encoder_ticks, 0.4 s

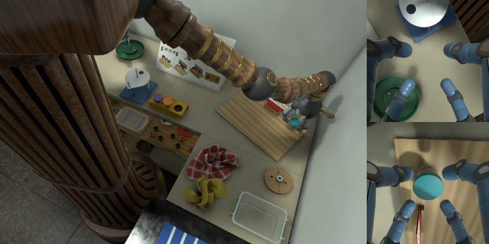R joints -86 -54 99 44 58 -71 -147, 334 -915 83, 0 1 -100, -18 98 1, 68, tips 0 -44 179, 44 0 178, 0 44 179, -44 0 178. L joints -64 55 97 100 -50 -115 -36, 538 66 239, -30 -31 -90, -95 3 31, 72, tips 0 46 179, 46 0 179, 0 -45 179, -46 0 178. Torso joints 645. Base. Camera -476 -468 1099, 55 8 -83, 19 -98 3
1069,1432,3176,2552,2710,1241,372,68,0,-44,179,44,0,178,0,44,179,-44,0,178,1315,2671,3156,3185,1479,734,1638,72,0,46,179,46,0,179,0,-45,179,-46,0,178,645,0,0,2048

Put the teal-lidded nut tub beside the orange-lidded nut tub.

1051,1436,3178,2518,2713,1264,359,67,0,-43,179,44,0,178,0,44,179,-43,0,178,1315,2671,3156,3185,1479,734,1638,72,0,46,179,46,0,179,0,-45,179,-45,0,178,645,0,0,2048
